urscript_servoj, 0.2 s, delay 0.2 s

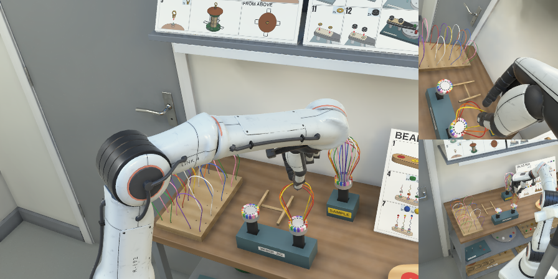R joints 50 9 100 22 75 -109, 504 -309 260, 4 2 -100, 93 35 5, 3, tips 21 49 177, 23 83 179, 9 62 102, -14 57 91, -30 56 82. Torso joints 556. Base. Camera -477 -362 1098, 79 21 -57, 15 -98 -14
servoj([0.8799, 0.1608, 1.7517, 0.3798, 1.3040, -1.9084])
rq_move(250)
set_thumb([0.021, 0.049, 0.177])
set_index([0.023, 0.083, 0.179])
set_middle([0.009, 0.062, 0.102])
set_ring([-0.014, 0.057, 0.091])
set_little([-0.030, 0.056, 0.082])
set_torso([0.556])
set_base([0.000, 0.000, 0.0000])

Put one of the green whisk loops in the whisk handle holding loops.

servoj([0.8502, 0.1383, 1.7240, 0.3595, 1.3065, -1.8271])
rq_move(251)
set_index([0.022, 0.084, 0.179])
set_middle([0.009, 0.062, 0.105])
set_ring([-0.014, 0.057, 0.093])
set_little([-0.030, 0.056, 0.084])
